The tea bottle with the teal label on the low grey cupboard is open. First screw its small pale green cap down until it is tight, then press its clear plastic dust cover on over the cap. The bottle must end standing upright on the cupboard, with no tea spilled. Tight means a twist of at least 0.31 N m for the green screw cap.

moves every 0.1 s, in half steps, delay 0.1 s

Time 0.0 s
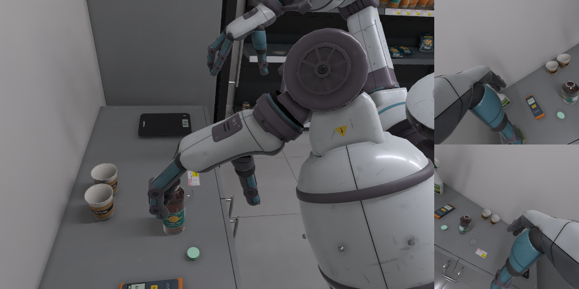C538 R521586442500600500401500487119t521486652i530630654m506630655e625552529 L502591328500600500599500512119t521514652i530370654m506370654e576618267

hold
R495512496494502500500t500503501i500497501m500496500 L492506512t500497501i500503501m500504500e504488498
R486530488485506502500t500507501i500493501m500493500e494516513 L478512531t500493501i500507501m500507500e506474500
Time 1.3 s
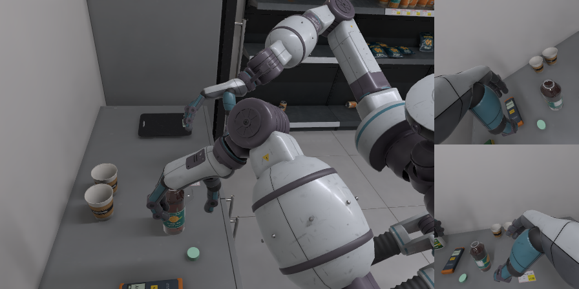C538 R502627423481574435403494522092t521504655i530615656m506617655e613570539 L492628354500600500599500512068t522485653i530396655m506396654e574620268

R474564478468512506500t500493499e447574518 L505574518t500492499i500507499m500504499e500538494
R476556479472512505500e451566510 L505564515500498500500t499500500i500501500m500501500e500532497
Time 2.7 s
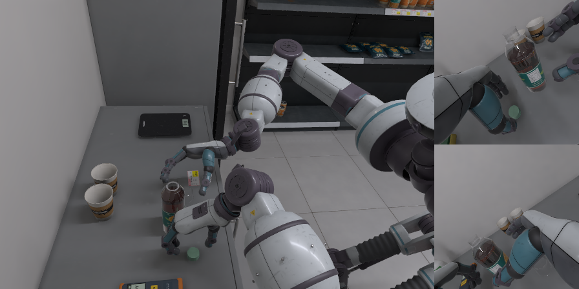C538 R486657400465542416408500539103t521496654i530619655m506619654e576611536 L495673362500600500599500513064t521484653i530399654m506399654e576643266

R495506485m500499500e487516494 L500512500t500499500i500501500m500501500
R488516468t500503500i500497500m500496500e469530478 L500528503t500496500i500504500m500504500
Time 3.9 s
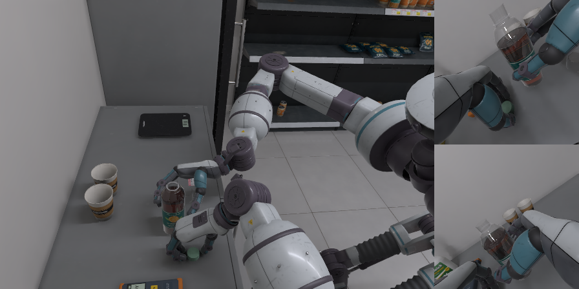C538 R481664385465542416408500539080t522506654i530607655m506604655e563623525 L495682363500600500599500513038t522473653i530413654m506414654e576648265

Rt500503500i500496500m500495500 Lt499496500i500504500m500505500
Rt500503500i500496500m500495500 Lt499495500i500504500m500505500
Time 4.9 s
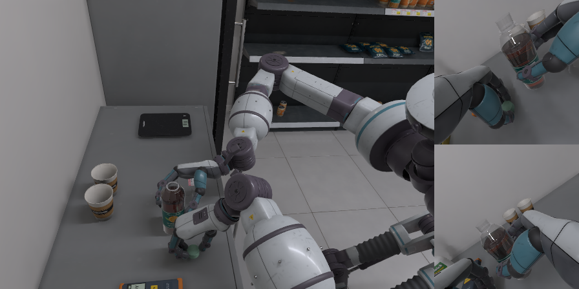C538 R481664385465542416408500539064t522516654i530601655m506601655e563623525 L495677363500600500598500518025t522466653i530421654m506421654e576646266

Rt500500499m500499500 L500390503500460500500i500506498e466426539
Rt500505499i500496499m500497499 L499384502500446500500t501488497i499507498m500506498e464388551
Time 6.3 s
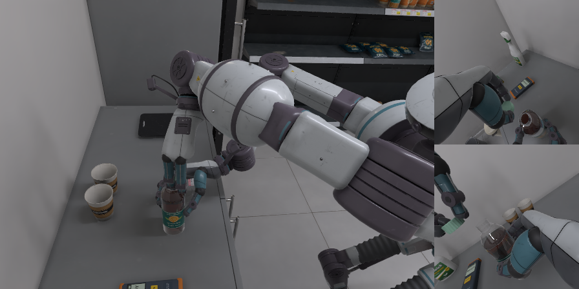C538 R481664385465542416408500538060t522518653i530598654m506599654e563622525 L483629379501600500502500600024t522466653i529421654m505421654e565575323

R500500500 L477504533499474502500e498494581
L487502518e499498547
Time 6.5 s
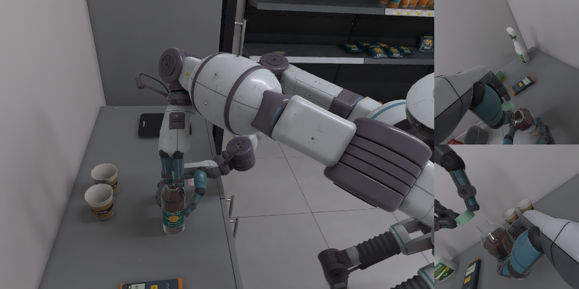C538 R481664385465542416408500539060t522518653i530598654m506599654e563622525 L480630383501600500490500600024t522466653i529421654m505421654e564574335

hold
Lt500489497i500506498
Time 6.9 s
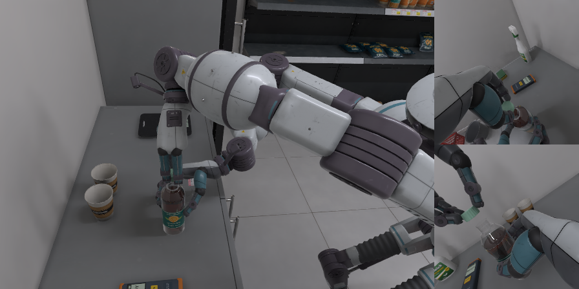C538 R481664385465542416408500539060t522518653i530598654m506599654e563622525 L479630384500600500487500599024t521466653i530421654m505421654e564574341

L500500500500500500500
Lm500505498
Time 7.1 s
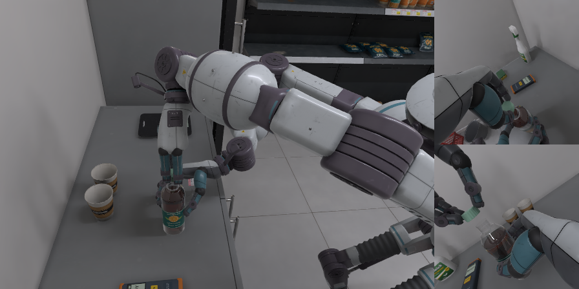C538 R481664385465542416408500539060t522518653i530598654m506599654e563622525 L479630385499600500487500599025t521466653i530421654m506421655e564574340

L500500500
L500504503
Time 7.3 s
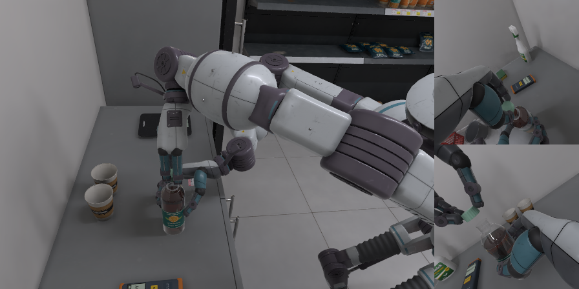C538 R481664385465542416408500539060t522518653i530598654m506599654e563622525 L479630384500600500487500599025t521466653i530421654m506421655e564574340

L498512506498500496500e499502520
L496520507497500492500e496504531
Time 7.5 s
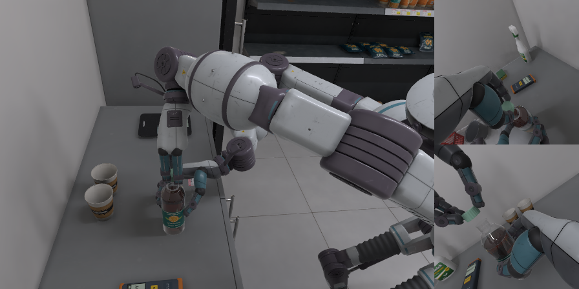C538 R481664385465542416408500539060t522518653i530598654m506599654e563622525 L479631385500600500487500599025t521466653i530421654m505421655e564574340

L496522507e494508522
L499522502498500499500e494510500
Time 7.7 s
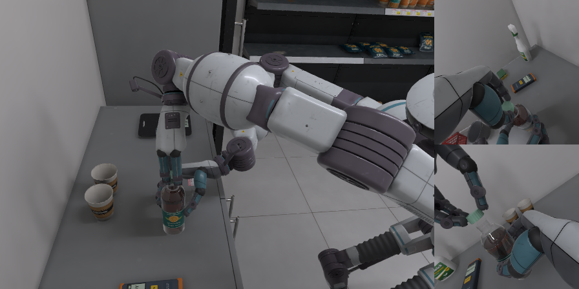C538 R481664385465542416408500539060t521518653i530598654m506599654e563622525 L479633386503600499487502599025t521466653i530421654m505421655e564574344

L501520498e492514493
L501516498
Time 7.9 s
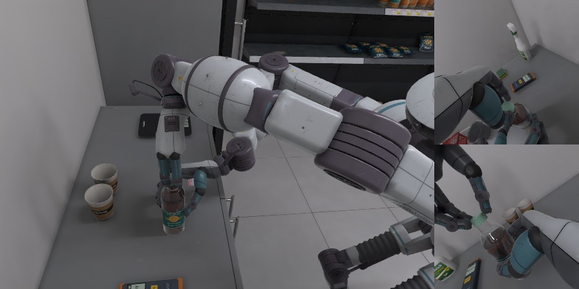C538 R481664385465542416408500539060t522518653i530598654m506599654e563622525 L479635385504600498487502599025t521466653i530421654m505421655e563576344

Rt501514498 L500514500
L500510500500504500500
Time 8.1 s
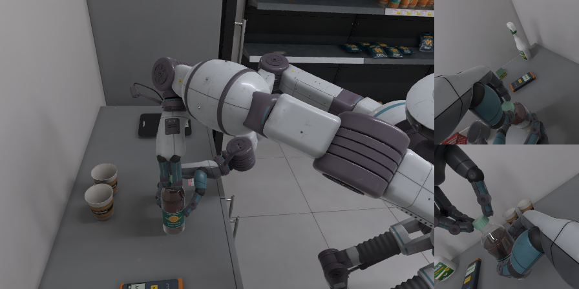C538 R481664385465542416408500539060t522518653i530598654m506599654e563622525 L479637385503600498487502599025t521466653i530421654m505421655e562577343

L502506501500522500500e498500475
L502502501500544500500m501505498
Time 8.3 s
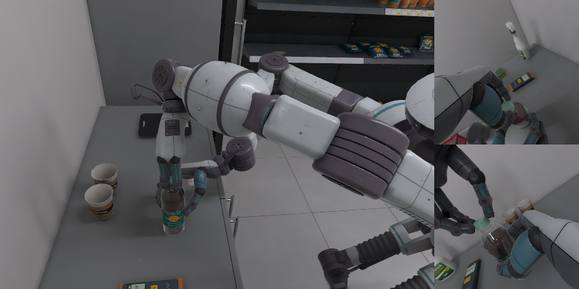C538 R481664385465542416408500538060t522518653i530598654m506599654e563622525 L479637385503600498490503599025t521466653i530421654m505421655e562577343

L502504501500568500500t500489498i500506498m501506498
L502504504500586500500t500487497i500507498e527466420
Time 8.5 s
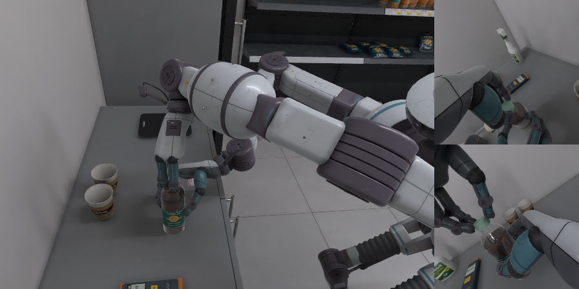C538 R481665385465542416408500539060t522518653i530598654m506599654e563622525 L479638386503600497508503600025t522466653i530421654m506421655e563576338

L503502505500594500500t500486497i500507498e525482402
L505504504501594498500e507530376
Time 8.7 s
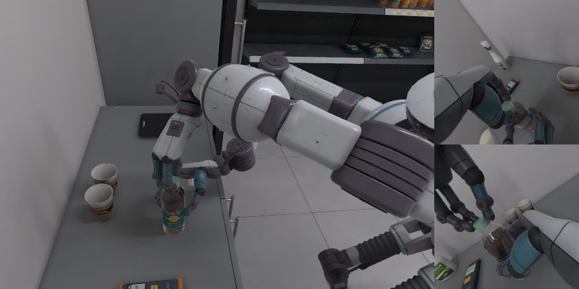C538 R481664385465542416408500539060t522518653i530598654m506599654e563622525 L479638386502600496540503592024t522466653i530421654m506421655e565573331

L503504500503594500500
L503504497503594500500e508558369
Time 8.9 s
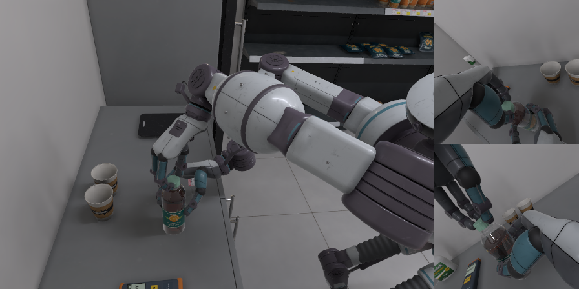C538 R481664385465542416408500539060t522518653i530598654m506599654e563622525 L480638387501600495568503573024t522466653i530421654m506421655e566574320

L506504500503594500500e507568379
L506504500503594500500
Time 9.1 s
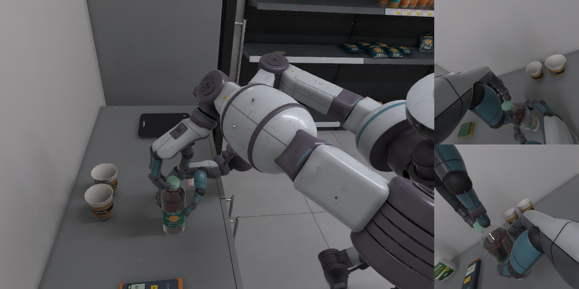C538 R481664385465542416408500539060t521518653i530598654m506599654e563622525 L480638387500600495589503546024t522466653i530421654m506421655e567579307

L503504497503594500500e520556401
L503504497503594500500
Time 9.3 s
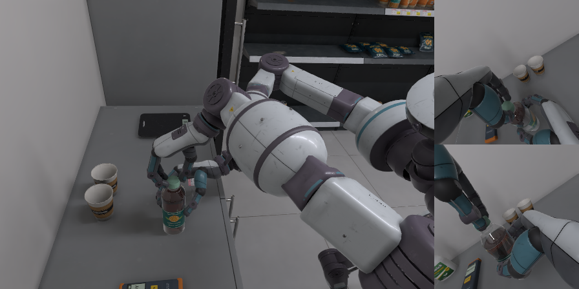C538 R481664385465542416408500539060t521518653i530598654m506599654e563622525 L480638387498600495599502514024t522466653i530421654m506421655e568586296

L503504497503592500500e516558427
L504506495504590498500
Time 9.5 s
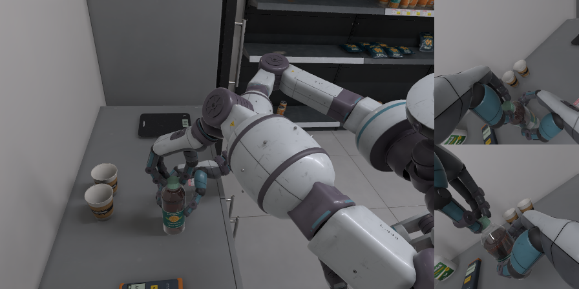C538 R481664385465542416408500539060t521518653i530598654m506599654e563622525 L481638387497600496598502481024t522466653i530421654m506421655e570591288

L502506494504586498500
L501506496504584498500e491568476
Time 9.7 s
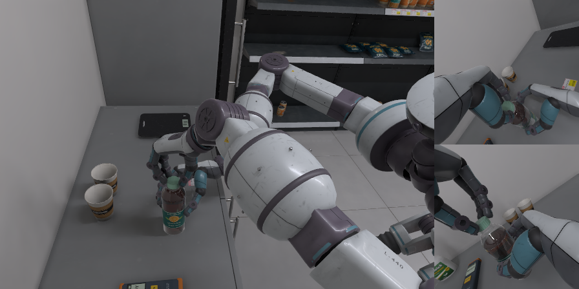C538 R481664385465542416408500539060t521518653i530598654m506599654e563622525 L481638386496600497587502451024t522466653i530421654m506421655e571597282

L500506494503582497500
L500506494501582498500
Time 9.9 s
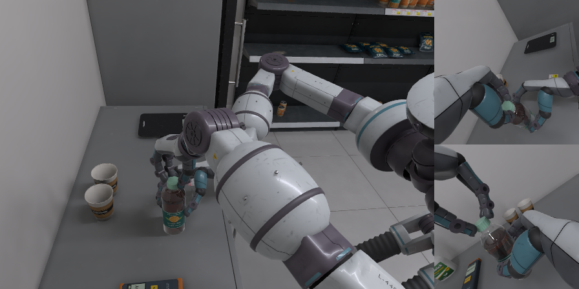C538 R481664385465542416408500539060t521518653i530598654m506599654e563622525 L481638386495600499569503428024t522466653i530421654m506421655e570604279

Re500498500 L498506496501584498500e471544527
L498506496500588497500
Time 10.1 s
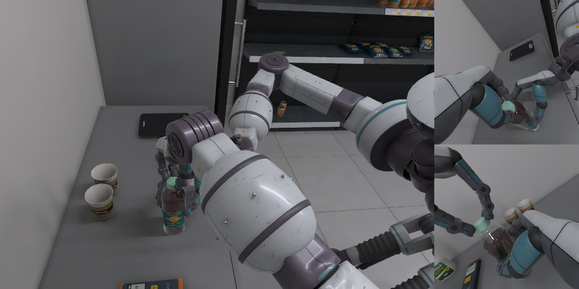C538 R481664385465542416408500539060t522518653i530598654m506599654e563622525 L481638386494600501545503411024t522465653i530421654m506421655e568610280

L498506496498592496500t500488497m500507497
L497506497498594496500e452528588
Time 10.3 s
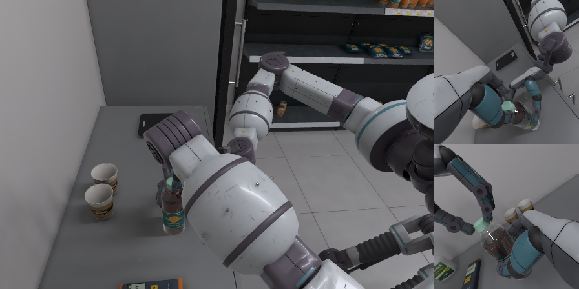C538 R481664385465542416408500539060t522518653i530598654m506599654e563622525 L481638385495600502515503401024t522465653i530421654m506421655e565614284

Re502510504 L497506497500588497500
L497506497500572497500e466502585
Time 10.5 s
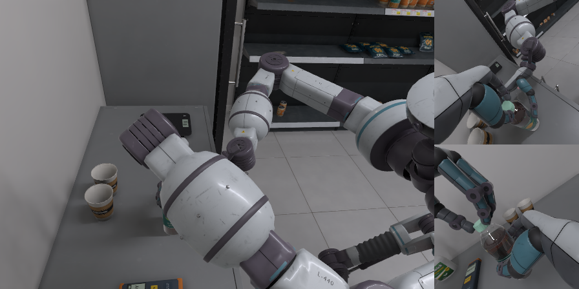C538 R481664385465542416408500539060t522518653i530598654m506599654e563622525 L481637385496600504482503402024t522466653i530421654m505421654e560617292

L498506499498550496500
L498502499497524497500
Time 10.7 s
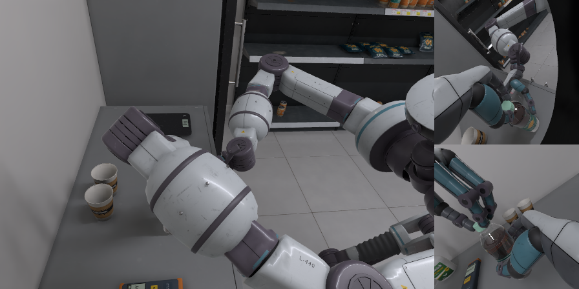C538 R481664385465542416408500539060t522518653i530598654m506599654e563623525 L481638385497600505459504409024t522465653i530421654m505421654e556618300

hold
hold
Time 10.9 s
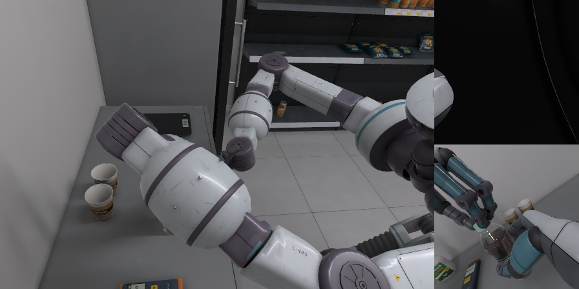C538 R481664385465542416408500539060t522518653i530598654m506599654e563623525 L481638385498600505454504411024t522465653i530421654m505421654e555617305

L500504497
Lt500493499i500504499m501504499
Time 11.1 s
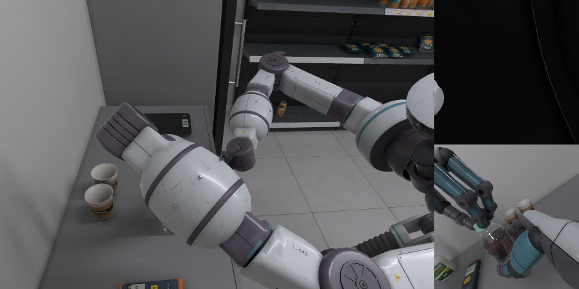C538 R481664385465542416408500539060t522518653i530598654m506599654e563623525 L481638385498600505454503411024t522465653i530421654m505421654e555617305

L498502499t500499500i500501500m500501500
Lt500501500i500499500m500499500
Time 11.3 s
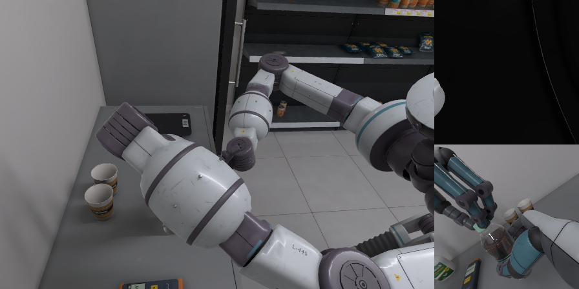C538 R481664385465542416408500539060t522518653i530598654m506599654e563623525 L481638385498600505454503411025t521466653i530421654m506421654e555617305

L500502497
Lt500501500i500499500m500499500
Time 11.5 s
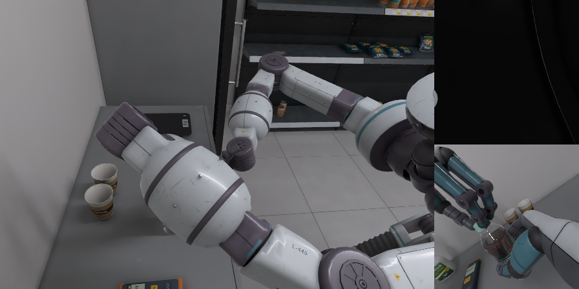C538 R481664385465542416408500539060t522518653i530598654m506599654e563623525 L481638385498600504454503411027t522467653i530420654m505420655e555617305

Li500499500m500499500
L499502502497490500500t500505500i500495500m500495500
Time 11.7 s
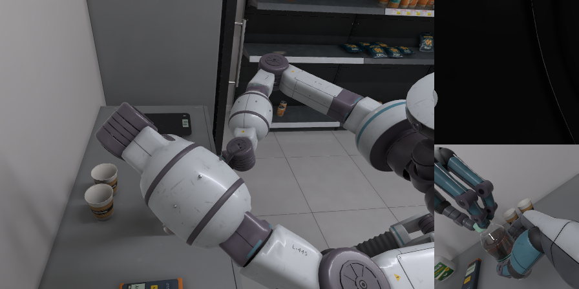C538 R481664385465542416408500539060t522518653i530598654m506599654e563623525 L481638385498600504454503411028t522467653i530419654m505419655e555617305

L499502504493470496500t500508500i500490500m500489500
L500502506493444496500t500508500i500489500m501487500e521490449
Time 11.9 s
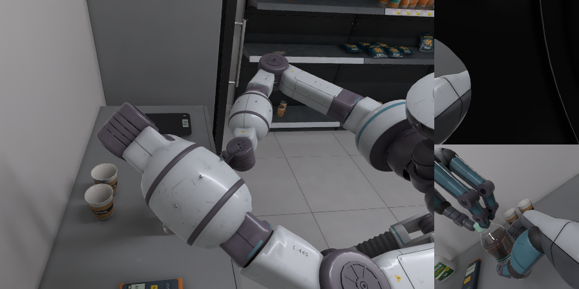C538 R481665385465542416408500539060t522518653i530598654m506599654e563623525 L481638385498600503459502409033t521470653i530416654m505416655e555617305

L500502506497420497500i500494500m501493500
L502502501500408500500e545482406
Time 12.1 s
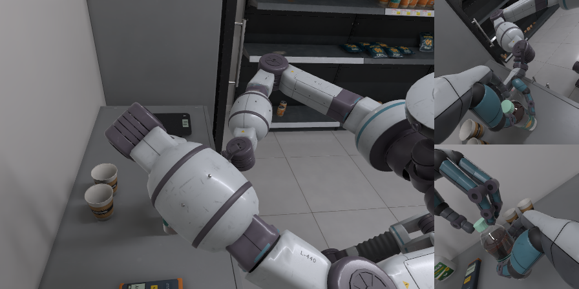C538 R481665385465542416408500538060t522518653i530598654m506599654e563623525 L481639385500600499481499402047t521475653i530409654m506407655e557616301

L500502500503406503500m500501500
L500502503503408503500e546460429
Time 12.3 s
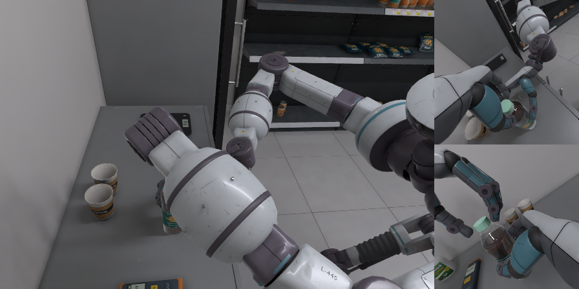C538 R481665385465542416408500539060t522518653i530598654m506599654e563623525 L481639386501600498514498401048t521476653i530408654m506407655e561614292

L499502504503412503500
L499500504503416503500e537440466
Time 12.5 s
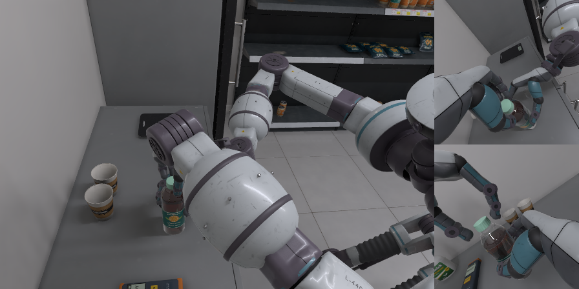C538 R481664385465542416408500538060t522518653i530598654m506599654e563623525 L480640386501600499546498411048t521477653i530408654m506407655e565610285

L500502503503426503500
L500502500502438504500
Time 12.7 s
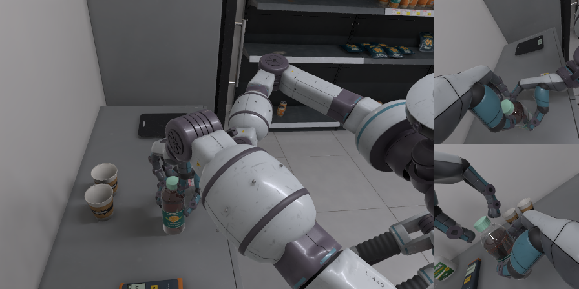C538 R481665385465542416408500538060t522518653i530598654m506599654e563623525 L480640386501600500569499428048t521477653i530408654m506407655e569605281

L500502500500462503500
Rt502514499i499491500 L500500500500484503500
